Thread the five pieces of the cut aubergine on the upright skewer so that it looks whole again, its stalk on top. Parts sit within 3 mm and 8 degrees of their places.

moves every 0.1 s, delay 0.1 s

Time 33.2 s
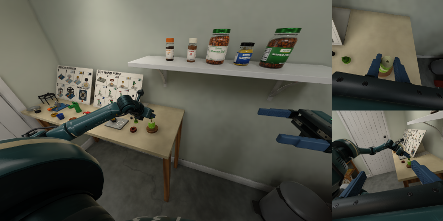C534 R569550306405508531532505595110e607591231 L481598380536571561587500450030e399574307

L499505501
L500506500
L501506500
L501507500
L500509500
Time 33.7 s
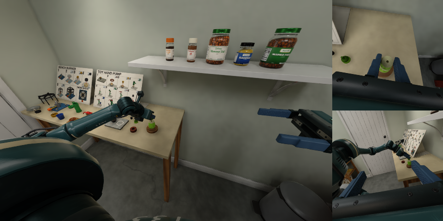C534 R569550306405508531532505595110e607591231 L480601380536571561587500450030e399575306

L499511500
L500512500
L500512501
L500509501
L499504500500500500518
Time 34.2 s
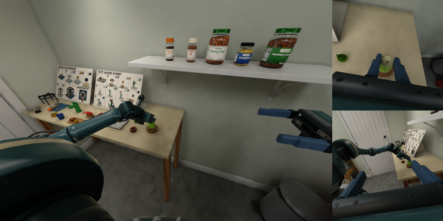C534 R569550306405508531532505595110e607591231 L481606380536571561586499450030e399578305

hold
hold
hold
hold
hold
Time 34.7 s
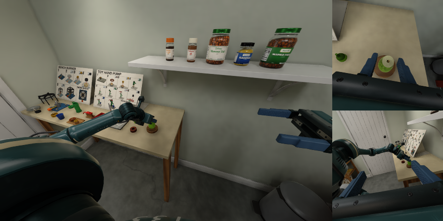C534 R569550306405508531532505595110e607591231 L480607380536571561587499450048e399577305

L493487497500495500500
L484474496500489500500
L471472504500484500500
L462481515500482500500
L457496522500481501500
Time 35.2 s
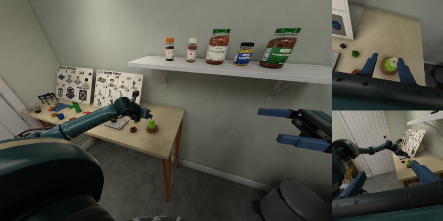C534 R569550306405508531532505595110e607591231 L469597382523571567595499468048e396572304

L457509524500481501500
L461521524500481500500
L467527524500482500500
L477529521500485500500
L488526518500489500500
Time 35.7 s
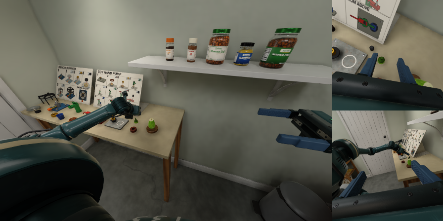C534 R569550306405508531532505595110e607591231 L451607394501571570600499500048e398577303

L496515510500494500500
L499505504
hold
hold
L500510501
L500519502
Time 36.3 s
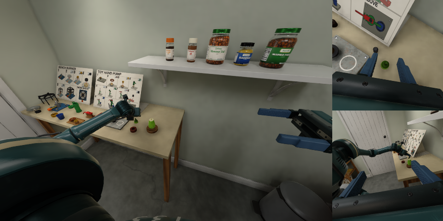C534 R569550306405508531532505595110e607591231 L450611397497571570600499505048e401580304

L500523501
L500521501
L500517500
L500511500
L500505499
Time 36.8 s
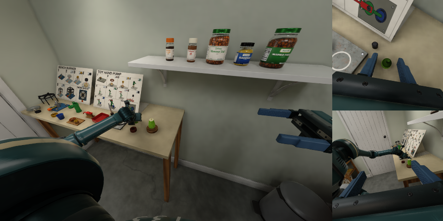C534 R569550306405508531532505595110e607591231 L450622398497571570600499505048e402584303

hold
hold
L500500500500500500471
hold
hold
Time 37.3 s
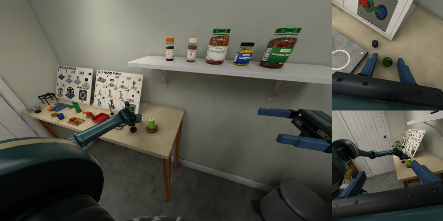C534 R569550306405508531532505595110e607591231 L450622398497571570600499505036e402585302

hold
hold
hold
hold
hold
L506485497500504500490
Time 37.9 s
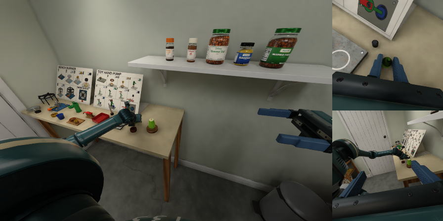C534 R569550306405508531532505595110e607591231 L450622397497571570600499505024e402585302

L514470492500508500500
L525463485500512501500
L535466479500515500500
L542469476500516500500
L544472476500516500500
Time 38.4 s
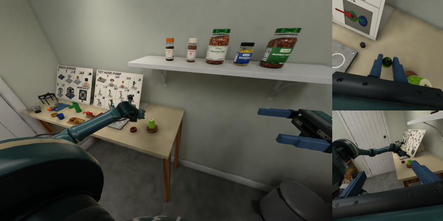C534 R569550306405508531532505595110e607591231 L466604388514571569598500481024e400578305

L543475477500515500500
L539479479500513500500
L526492486500508500500
L513504493
L504506498
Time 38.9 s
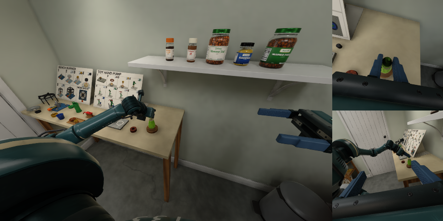C534 R569550306405508531532505595110e607591231 L480599380524571566594500466024e404580308

hold
hold
L499501500
L499502500
L499503500
L499504500
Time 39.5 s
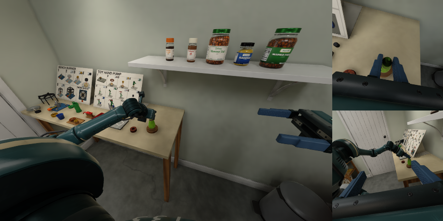C534 R569550306405508531532505595110e607591231 L480600380524571567594500466024e404580308

L499505500
L500505500
L500506500
L500507500
L500504500
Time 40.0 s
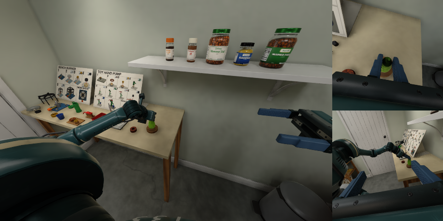C534 R569550306405508531532505595110e607591231 L480603380524571566594500466024e404581307

L500503500500500500526
hold
hold
hold
hold
